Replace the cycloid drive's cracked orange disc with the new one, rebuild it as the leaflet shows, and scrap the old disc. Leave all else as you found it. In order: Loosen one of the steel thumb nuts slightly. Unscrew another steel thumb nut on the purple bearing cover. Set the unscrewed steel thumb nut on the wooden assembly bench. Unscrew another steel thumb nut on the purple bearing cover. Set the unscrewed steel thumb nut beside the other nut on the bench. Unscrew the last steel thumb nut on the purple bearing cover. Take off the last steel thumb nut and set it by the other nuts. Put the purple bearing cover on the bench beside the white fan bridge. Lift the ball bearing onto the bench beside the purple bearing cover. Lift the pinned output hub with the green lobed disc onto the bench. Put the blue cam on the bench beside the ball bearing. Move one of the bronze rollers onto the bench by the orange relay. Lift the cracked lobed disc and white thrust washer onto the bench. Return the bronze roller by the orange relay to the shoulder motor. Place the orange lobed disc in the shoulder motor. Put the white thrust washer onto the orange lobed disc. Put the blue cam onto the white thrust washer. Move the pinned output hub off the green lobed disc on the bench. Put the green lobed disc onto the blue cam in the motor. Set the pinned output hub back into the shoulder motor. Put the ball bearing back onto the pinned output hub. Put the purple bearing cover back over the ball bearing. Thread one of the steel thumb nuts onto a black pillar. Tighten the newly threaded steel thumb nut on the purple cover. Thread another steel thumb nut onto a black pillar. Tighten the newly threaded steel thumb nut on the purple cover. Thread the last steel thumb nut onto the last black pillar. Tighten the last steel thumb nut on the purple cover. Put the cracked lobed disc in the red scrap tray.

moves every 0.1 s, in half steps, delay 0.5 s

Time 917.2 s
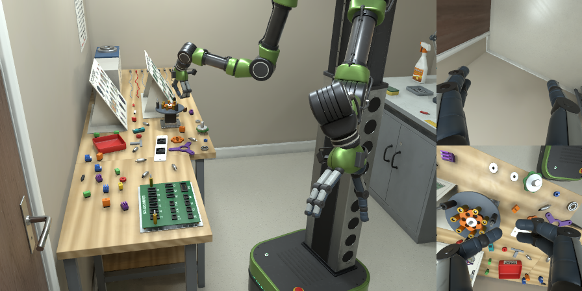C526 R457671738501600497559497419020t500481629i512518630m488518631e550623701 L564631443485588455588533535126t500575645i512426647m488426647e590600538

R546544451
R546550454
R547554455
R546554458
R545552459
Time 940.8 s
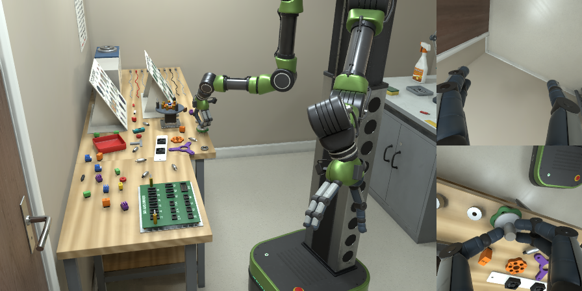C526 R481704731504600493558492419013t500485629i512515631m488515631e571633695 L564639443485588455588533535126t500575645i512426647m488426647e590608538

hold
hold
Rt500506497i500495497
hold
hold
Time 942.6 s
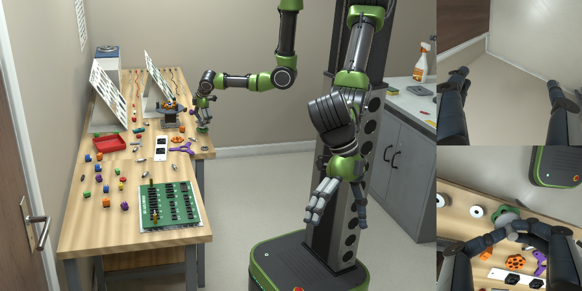C526 R481701731504600493558492419006t500488628i512511631m488512631e571630695 L564636443485588455588533535126t500575645i512426647m488426647e590605538

R501470502e498470501 L502468503e500470500
R502476503e498474501 L502476503e500474500
Ri500494497m500493496
R501496502t500507496i500493496m500492495
Rt500508496m500491495
hold
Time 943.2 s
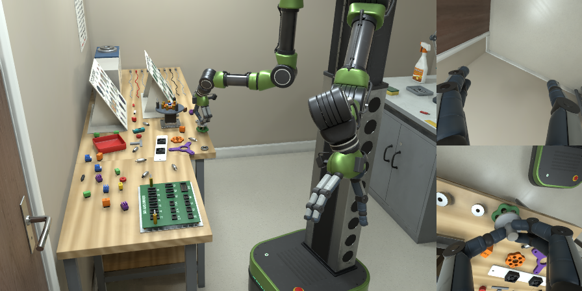C526 R481699731504600493558492419006t500488628i512511631m488512631e571628695 L564633443485588454588533535126t500575645i512426647m488426647e590604538

hold
hold
R502498499
R502498496499500498500
R503498491
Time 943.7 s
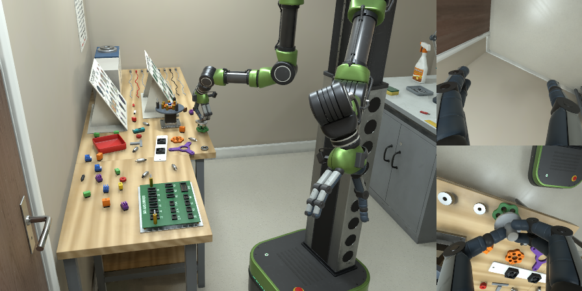C526 R481697731504600493558492419006t500488628i512511630m488512630e571625695 L564631443485588455588533535126t500575645i512426647m488426647e591600538

R504500488
R505500482497500499500
R505498479496500498500
R506496474496500498500
R507498468495500496500
R508498465493500497500
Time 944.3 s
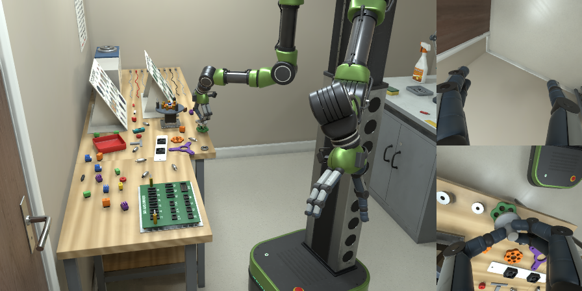C526 R481696730505600493558492419006t500489628i512511630m488512630e571625695 L564631443485588455588533535126t500575645i512426647m488426647e591600538

R507498464493500497500
R507498464
R507500464496500498500
R509504467495500496500
R510506469493500497500
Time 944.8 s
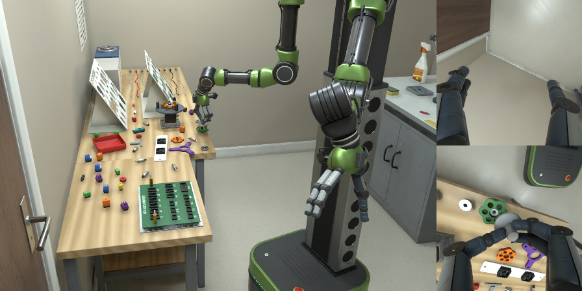C526 R483696724506599491558489419006t500489628i512511630m488512630e572625695 L564631443485588455588533535126t500575645i512426647m488426647e591600538

R507512471
R505516472
R503518476
R504520481
R503518486
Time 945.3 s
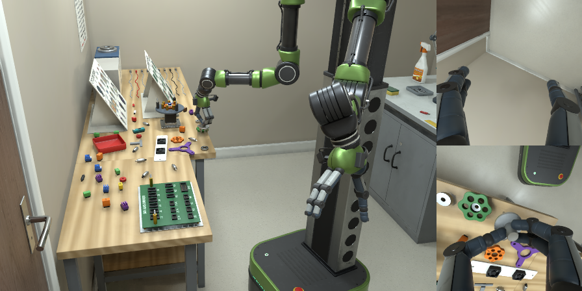C526 R484696715508599487558485420006t500489628i512511630m488512630e574625695 L564631443485588455588533535126t500575645i512426647m488426647e591600538

R504516488
R503512491
R504512492
R502510496
R503506498
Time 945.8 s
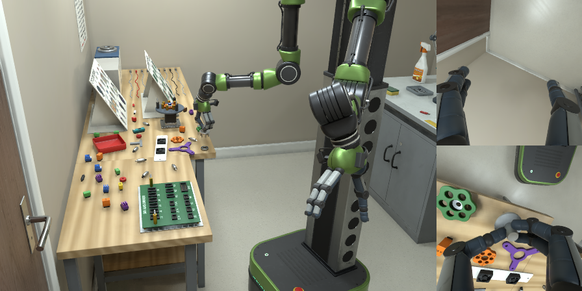C526 R485700709509599486558483420006t500489628i512511630m488512630e574625695 L564631443485588455588533535126t500575645i512426647m488426647e591600538

R500502500t500507497i500492495m500491494
hold
hold
hold
hold
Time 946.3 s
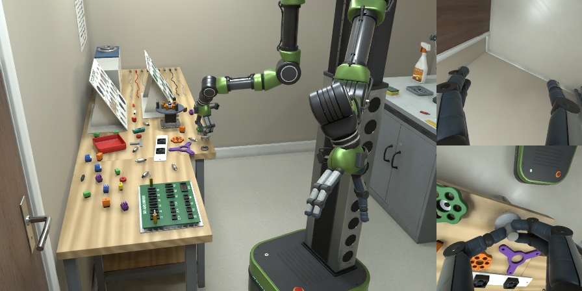C526 R485703707509599486558483420006t500489628i512511630m488512630e575625696 L564631443485588455588533535126t500575645i512426647m488426647e591600538

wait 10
R501502502 L501500502
R501508502e497510499 L501504502e499508498
R501510502e497512499 L501506502e499510498
L501504504
hold
hold
hold
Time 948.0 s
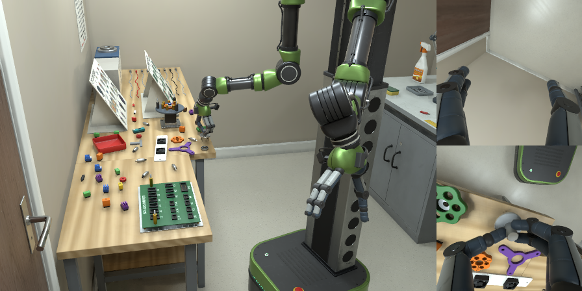C526 R485704707509599485558483420006t500488628i512511630m488512630e574625696 L564631443485588455588533535126t500575645i512426647m488426647e591600538

Rt500506498i500493496m500492496
Rt500502499i500497498m500497498
Rt500499500i500501500m500501500
Rt500498500i500502500m500502500
Rt500497500i500503500m500503500
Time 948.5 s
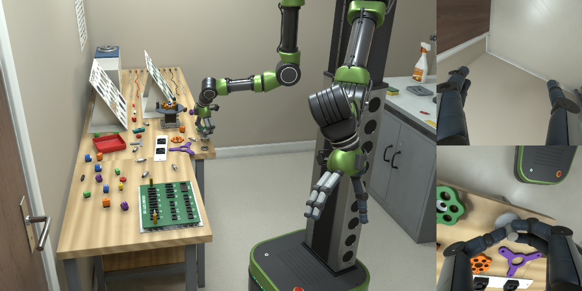C526 R485705707509599485558483420006t500488628i512511630m488512630e574626696 L564633443485588455588533535126t500575645i512426647m488426647e590602538

Rt500496500i500504500m500504500
Rt500491500i500510500m500508500
Rt500493500i500508500
Rm500504500
hold
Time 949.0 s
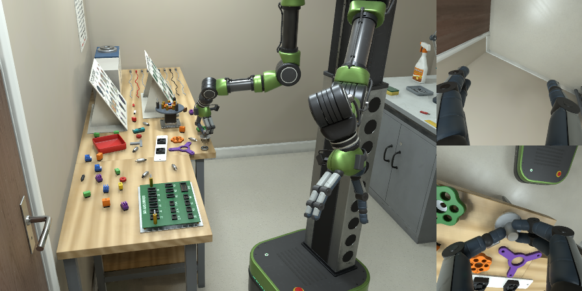C526 R485705707509599486558483420010t500486629i512512631m488514631e574626696 L564633443485588455588533535126t500575645i512426647m488426647e590602538

Rt500499501
hold
hold
hold
hold
R501498502
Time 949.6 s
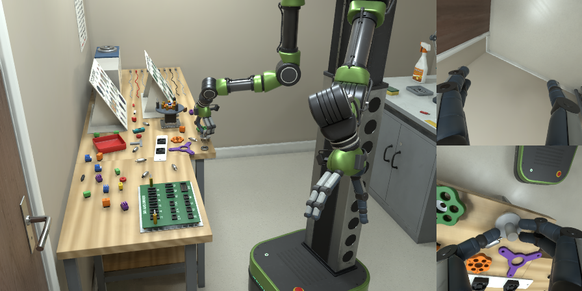C526 R485705707509599485558483420027t500477630i512522631m488521631e574626696 L564633443485588455588533535126t500575645i512426647m488426647e590602538

R501494502
R501488502502502499500
R503482501503504501500
R503476501503506501500
R503470501504506502500
R501466502504506502500
R499466503504506502500
R499472503503506501500
R499478503503504501500
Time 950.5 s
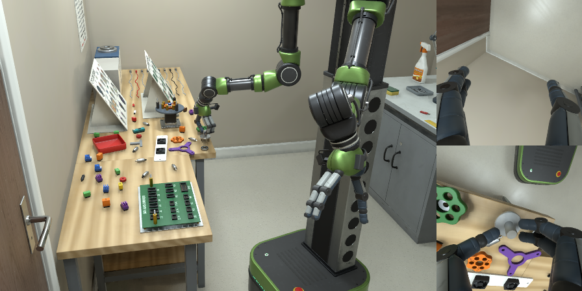C526 R485703707509599486557484419027t500477630i512522631m488521631e575626696 L564633443485588455588533535126t500575645i512426647m488426647e590602538

R501486502
hold
hold
hold
R501500504500504500500t500494500i500506500m500507500
